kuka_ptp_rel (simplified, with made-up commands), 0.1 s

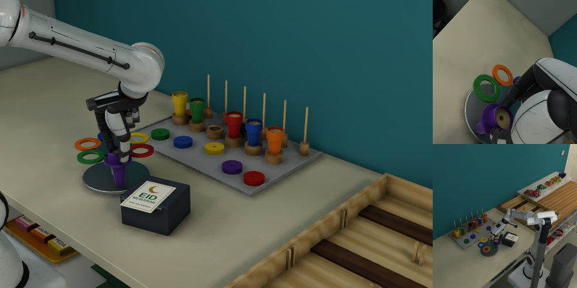R joints 14 -8 126 22 79 -135, 450 54 113, 9 3 -100, 22 98 5, 22, tips 21 37 176, 21 97 177, 9 64 89, -15 61 79, -31 60 72. Torso joints 426. Base. Camera -351 -1011 779, 66 61 -44, 68 -73 0

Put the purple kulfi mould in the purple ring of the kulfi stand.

GRIP(7.6)
SET_thumb({thumb_x -0.3, thumb_y -11.8, thumb_z 2.9})
SET_index({index_x -1.3, index_y 11.2, index_z 2.6})
